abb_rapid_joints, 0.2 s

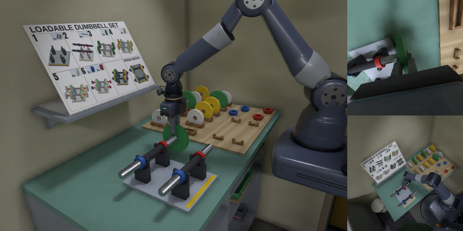R joints -20 47 80 0 54 21, 518 162 118, 0 0 -100, -1 -100 0, 15. Torso joints 550. Base. Camera 29 863 517, 53 -76 -37, -83 -56 -3
MoveAbsJ [-20.1,46.8,79.7,-0.3,54.2,20.7], vmax, fine, tool0;
g_MoveTo 15.0;
Set_torso [550.5];
Set_base [0.0,0.0,0.0];

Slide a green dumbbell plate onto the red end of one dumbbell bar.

MoveAbsJ [-20.6,46.7,79.3,0.0,54.7,21.1], vmax, fine, tool0;
g_MoveTo 0.0;
Set_base [-0.2,-0.2,0.0];
